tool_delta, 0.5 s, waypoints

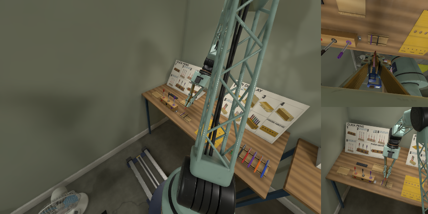R 215 544 636, -40 85 -33, 63 0 -77, 4. Camera 684, 0 67 74, 100 0 0

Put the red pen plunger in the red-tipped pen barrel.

R461445455500541500496
